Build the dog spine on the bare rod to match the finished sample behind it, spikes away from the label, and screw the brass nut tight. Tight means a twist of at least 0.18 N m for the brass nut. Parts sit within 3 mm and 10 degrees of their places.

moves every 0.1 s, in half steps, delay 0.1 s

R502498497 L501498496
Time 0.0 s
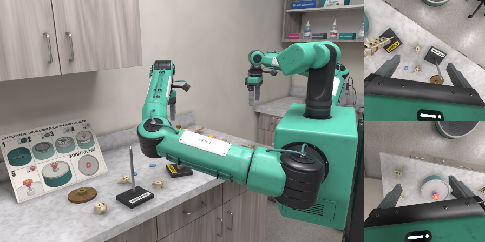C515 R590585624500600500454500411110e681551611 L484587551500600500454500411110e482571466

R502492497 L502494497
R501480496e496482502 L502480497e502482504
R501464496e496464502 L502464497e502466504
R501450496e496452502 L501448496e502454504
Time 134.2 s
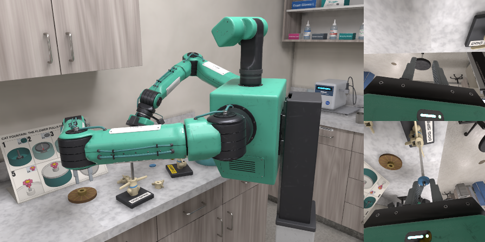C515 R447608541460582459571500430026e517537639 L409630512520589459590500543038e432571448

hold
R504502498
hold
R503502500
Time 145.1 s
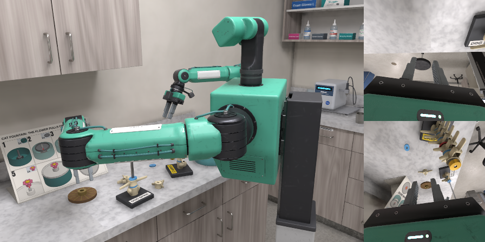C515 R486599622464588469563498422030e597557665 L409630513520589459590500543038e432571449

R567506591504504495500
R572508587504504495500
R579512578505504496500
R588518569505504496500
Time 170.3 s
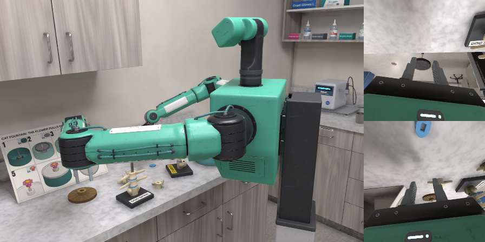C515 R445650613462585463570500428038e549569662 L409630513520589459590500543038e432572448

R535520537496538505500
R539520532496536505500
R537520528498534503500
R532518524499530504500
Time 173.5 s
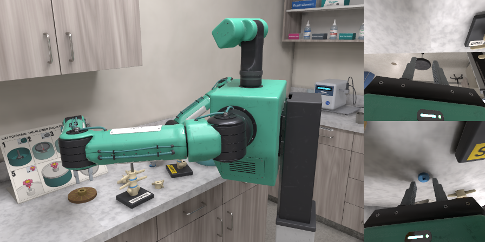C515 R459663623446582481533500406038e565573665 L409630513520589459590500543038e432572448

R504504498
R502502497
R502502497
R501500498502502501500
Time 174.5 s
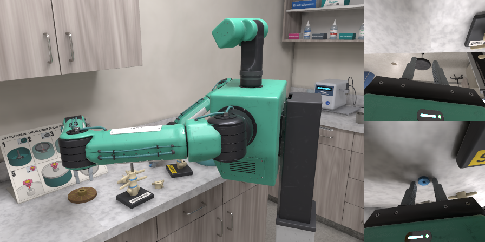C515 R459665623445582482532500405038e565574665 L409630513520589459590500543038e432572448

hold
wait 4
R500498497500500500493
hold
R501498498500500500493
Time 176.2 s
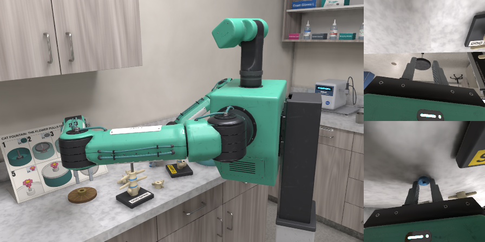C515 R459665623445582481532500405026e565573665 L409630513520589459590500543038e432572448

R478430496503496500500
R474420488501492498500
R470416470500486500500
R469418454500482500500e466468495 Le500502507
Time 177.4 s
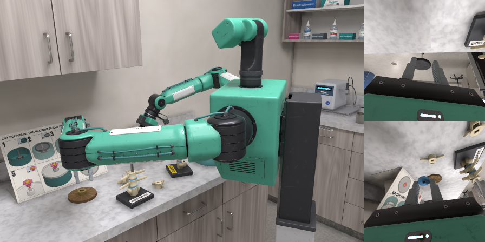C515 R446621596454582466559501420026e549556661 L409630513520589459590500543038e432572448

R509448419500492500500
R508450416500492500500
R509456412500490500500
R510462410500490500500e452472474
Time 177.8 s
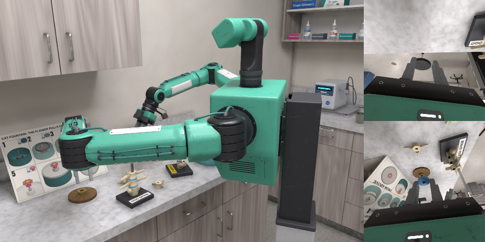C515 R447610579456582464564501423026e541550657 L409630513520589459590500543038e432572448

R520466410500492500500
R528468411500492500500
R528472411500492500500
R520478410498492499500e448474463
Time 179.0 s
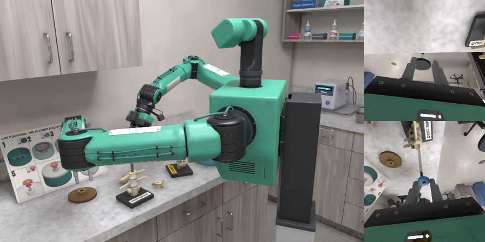C515 R448603540460582460571500429026e518541641 L409630512520589459590500543038e432572448

hold
hold
hold
R503500502
hold
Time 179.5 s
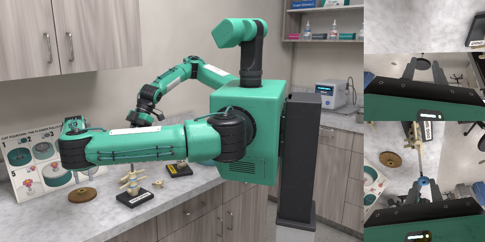C515 R448603541460582460571500429026e518541641 L409630512520589459590500543038e432572448

R503498500
hold
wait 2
R502500501
R500500503
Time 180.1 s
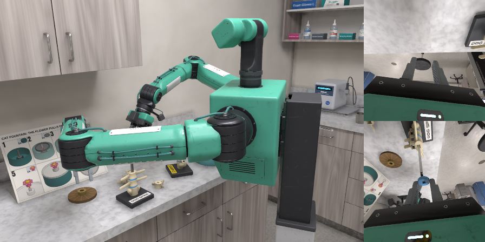C515 R448603541460582460571500429026e518541641 L409630512520589459590500543038e432572448

hold
R500500500
R501502498
hold
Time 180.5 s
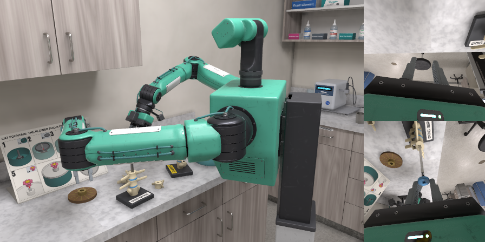C515 R447604541460582460571500429026e518541641 L409630512520589459590500543038e432572448

R503502500
hold
R503502500
hold
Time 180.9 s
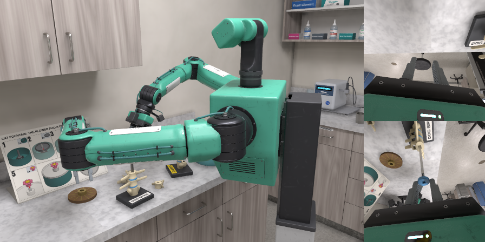C515 R447604541460582460571500429026e518542641 L409630512520589459590500543038e432572448

R504502498
R504502498
R503502500
R503504500
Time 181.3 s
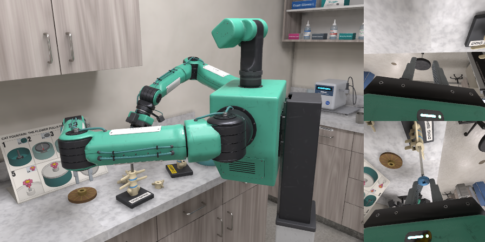C515 R448605541460582460571500429026e518542641 L409630512520589459590500543038e432572448

hold
R503502500
R503502500
hold
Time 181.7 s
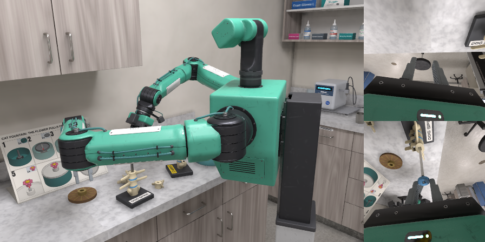C515 R448606541460582460571500429026e518542641 L409630512520589459590500543038e432572448

R501500498
hold
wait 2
R503500500
R504502501
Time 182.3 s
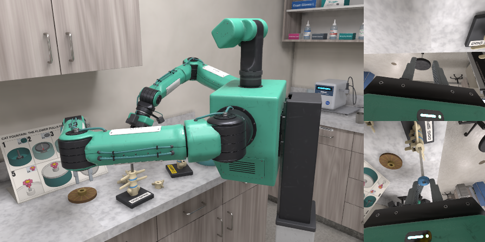C515 R447606541460582460571500429026e517543641 L409630512520589459590500543038e432572448

R504504501
R503506500
hold
R503502500
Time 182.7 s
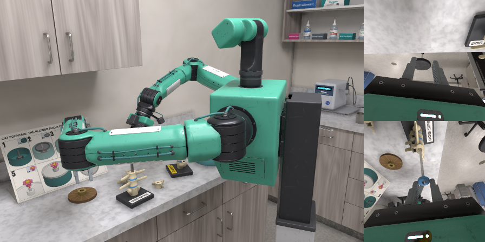C515 R448608541460582460571500429026e517543641 L409630512520589459590500543038e432572448

R503502500
hold
hold
R503500500
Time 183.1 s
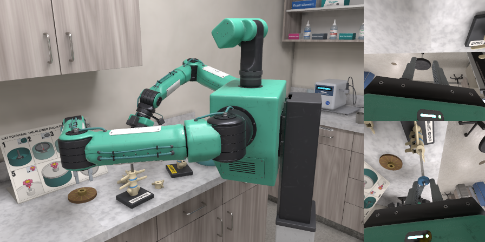C515 R448608541460582460571500429026e517544641 L409630512520589459590500543038e432572448

R503502500
hold
R503502500
hold
R503498500
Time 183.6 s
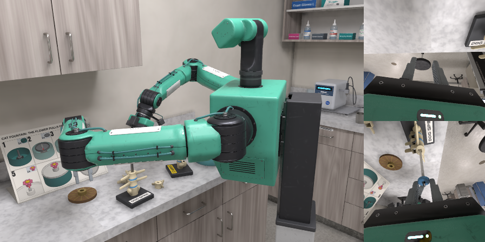C515 R448608541460582459571500429026e517544642 L409630512520589459590500543038e432572448

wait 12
R501500498
hold
hold
R503500500
hold
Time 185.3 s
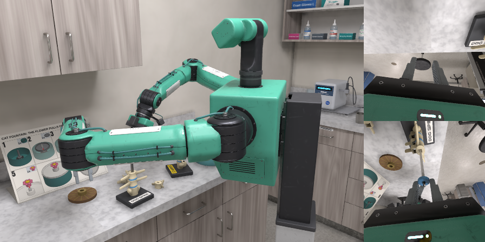C515 R447609541460582460571500429026e517544641 L409630512520589459590500543038e432572448

R503502500
hold
hold
R503500500
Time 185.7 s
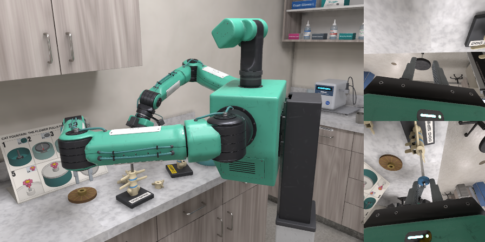C515 R447609541460582460571500429026e517544641 L409630512520589459590500543038e432572448

R503502500
R503504500
R503504500
R503504500
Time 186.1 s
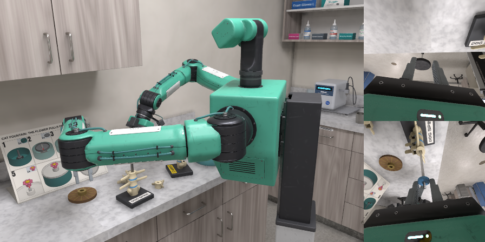C515 R447610541460582460571500429026e517545641 L409630512520589459590500543038e432572448

R503508500
R503510500
R503510500
R503510500
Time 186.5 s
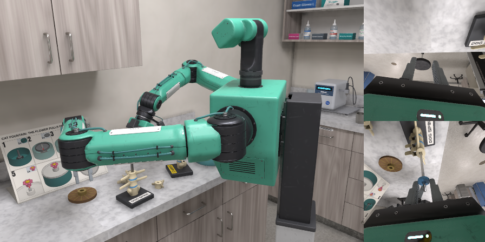C515 R447612541460582460571500429026e516546641 L409630512520589459590500543038e432572448

R503510500
R503510500
R503510500
R503512500
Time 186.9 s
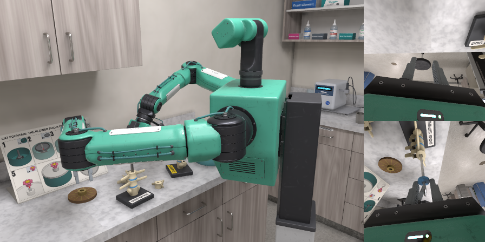C515 R447614541460582460571500429026e516548641 L409630512520589459590500543038e432572448

R503510500
R503510500
R503510500
R503512500
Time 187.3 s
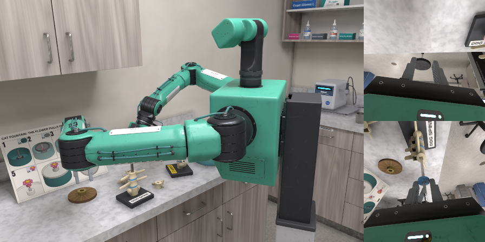C515 R447617541460582460571500429026e515549641 L409630512520589459590500543038e432572448

R503510500
R503510500
R503510500
R503510500
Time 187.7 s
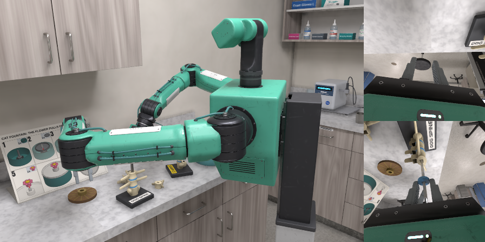C515 R447619541460582460571500429026e515551641 L409630512520589459590500543038e432572448

R503510500
R503510500
R503510500
R503510500
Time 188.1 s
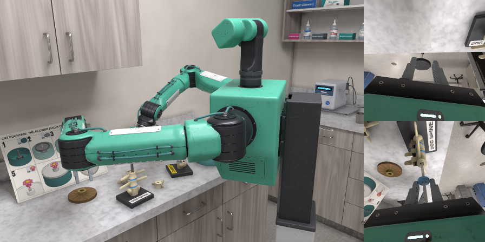C515 R447622541460582460571500429026e515552641 L409630512520589459590500543038e432572448

R503510500
R503510500
R503510500
R503510500
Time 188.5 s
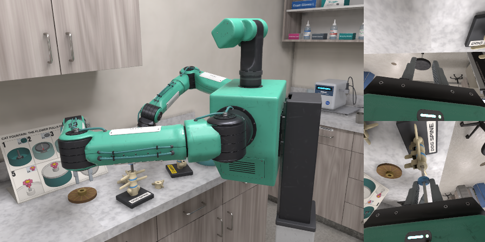C515 R447624541460582460571500429026e514554641 L409630512520589459590500543038e432572448

R503512500
R503512500
R503510500
R504510498
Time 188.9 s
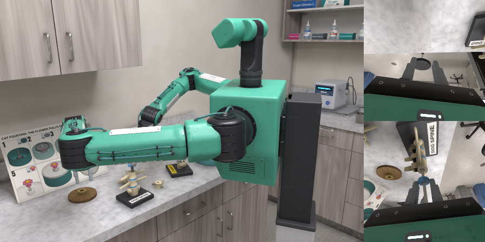C515 R447627541460582460571500430026e514556641 L409630512520589459590500543038e432572448

R504510498
R503510500
R503510500
R503510500
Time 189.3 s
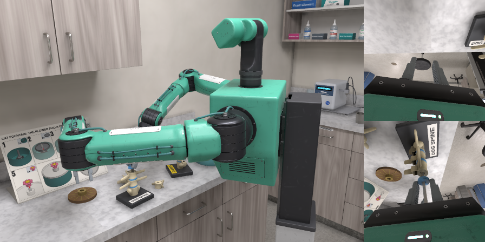C515 R447629541460582460571500429026e513557641 L409630512520589459590500543038e432572448

R503510500
R503508500
R503506500
R503504500
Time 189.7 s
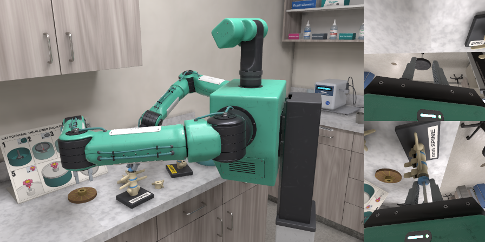C515 R448632541460582460571500429026e513559641 L409630512520589459590500543038e432572448

R503502500
R503502500
R503502500
R503502500
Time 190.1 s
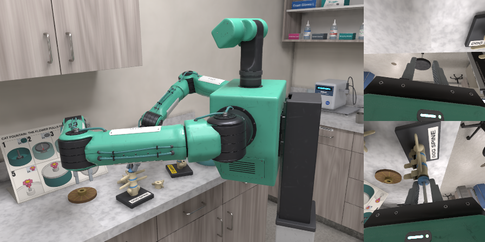C515 R448633541460582460571500429026e513560641 L409630512520589459590500543038e432572448

hold
R503500500
R503502500
hold
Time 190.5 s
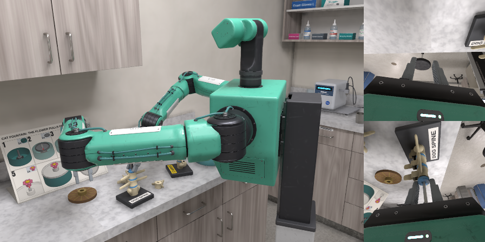C515 R447633541460582460571500429026e513560641 L409630512520589459590500543038e432572448

hold
R503500500
R503502500
hold
R503498500
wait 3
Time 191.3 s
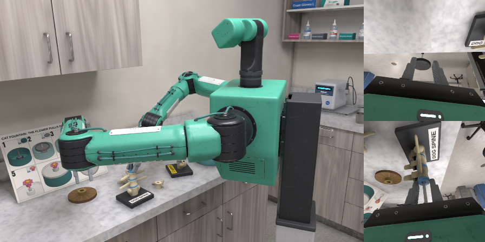C515 R447633541460582460571500429026e513560641 L409630512520589459590500543038e432572448

hold
R503498500500500500515
R503498500500500500510
hold
hold
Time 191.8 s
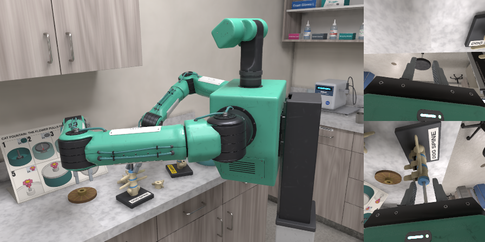C515 R448633541460582460571500429036e513560641 L409630512520589459590500543038e432572448

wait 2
R514488508
R526478519
R532476537501500498500
R531480551504502495500
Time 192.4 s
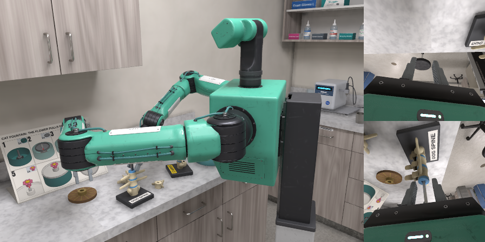C515 R451631544460582460571500429036e518558645 L409630512520589459590500543038e432572448

R512492564511504488500
R489502567517506480494e506470499
R471508558520506477500
R467508547520506477500
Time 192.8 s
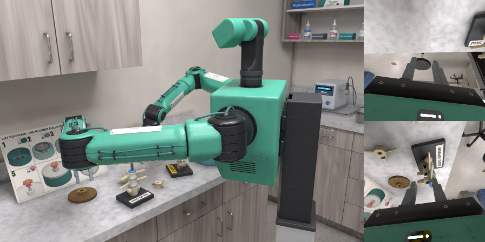C515 R451630557468589468569499427030e521553646 L409630513520589459590500543038e432572448

R468510536521506476500
R465510529521506476500
R461514525520506477500e447490450
R458520526521506478500
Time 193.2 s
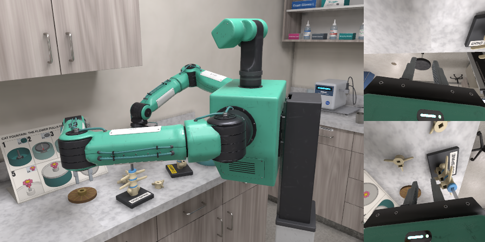C515 R443632565483597482565498424030e512550639 L409630512520589459590500543038e432572448

R454528528521508478500
R452534527520508477500
R455544526518506479500
R459550521519504482500
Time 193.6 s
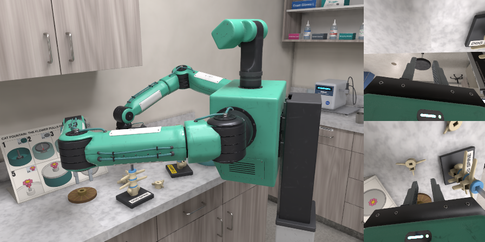C515 R433639571499600497561498421030e501553627 L409630512520589459590500543038e432572448

R466554515515504486500e453538442
R476554509511504488500
R485544506508502493500
R492530504505502496500
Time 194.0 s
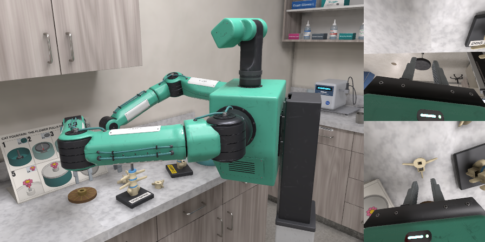C515 R426650574510599506559499419030e493561617 L409630512520589459590500543038e432572448

R498512503
R503504500
hold
R503498500
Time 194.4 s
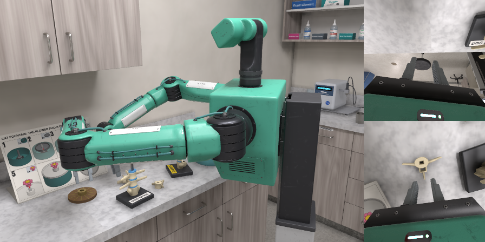C515 R425653574511599508558500419030e492562616 L409630512520589459590500543038e432572448

hold
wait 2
R502496501
hold
hold
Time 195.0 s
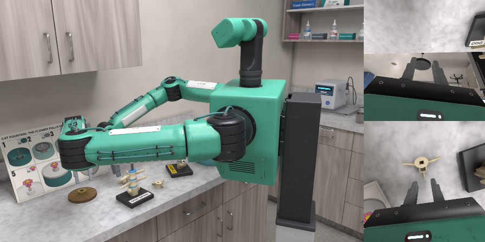C515 R425653574511599508558500419030e492562616 L409630512520589459590500543038e432572448

hold
R504502501500500500496
R504506501
R505508504
R503508502
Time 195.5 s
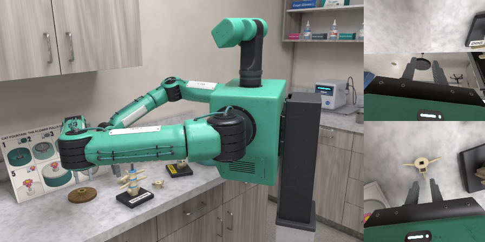C515 R425654574511599508558500419026e492563616 L409630512520589459590500543038e432572448

R503510502
R504510501500500500496
R506510502
R505508504
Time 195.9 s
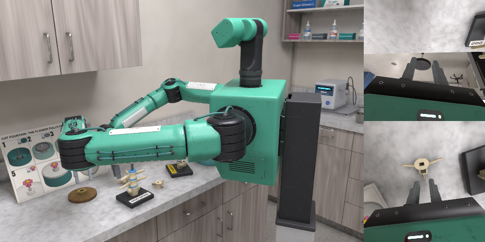C515 R426657575511599508558500419022e492565616 L409630512520589459590500543038e432572448

R506510502500502500500
R504510501e496506492
R504510501
R504508501502500501503
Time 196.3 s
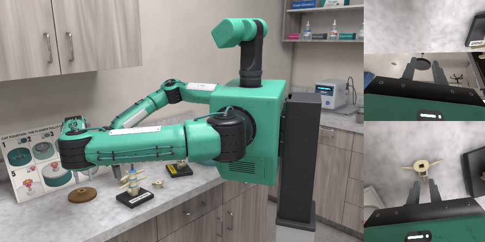C515 R426659575512599508558500418022e492565616 L409630512520589459590500543038e432572448

R504508501500500500503
R504510501500500500496
R503510502
R503510502
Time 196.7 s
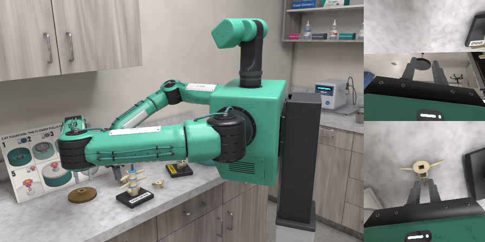C515 R427662575511599508557500418020e492567616 L409630512520589459590500543038e432572448

R506510502
R506510502
R504510501500502500500
R502510501
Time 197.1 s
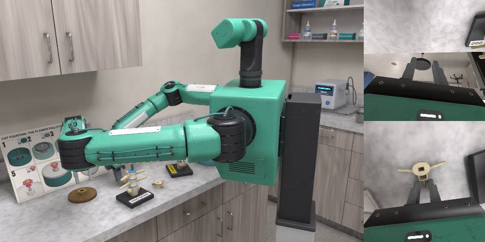C515 R427664576512599508557500418020e492568616 L409630512520589459590500543038e432572448

hold
hold
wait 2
R504498501500500500480
hold
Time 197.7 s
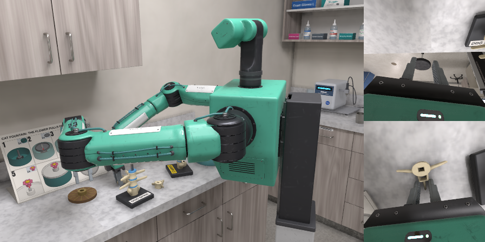C515 R427665576512599508557500418020e492569616 L409630512520589459590500543038e432572448

hold
R503498500
hold
hold
R503486500
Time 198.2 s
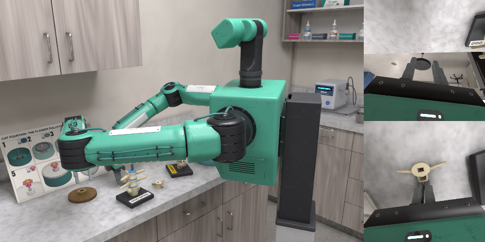C515 R427665576512599508557500418004e492569616 L409630512520589459590500543038e432572448

R506472499499500502500
R506454499500506503500
R506442499500516500500e504468505
R510436497500526500500 Le500502507
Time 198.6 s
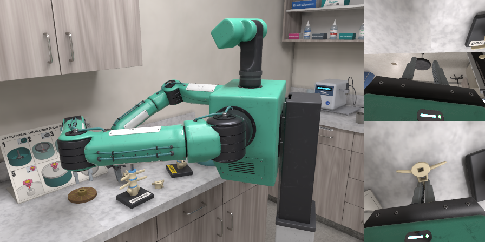C515 R428659576511599508554501416004e493564618 L409630512520589459590500543038e432572448

R511438498500532500500e508464509
R520444497500534500500
R521438496500536500500
R528444493498536499500
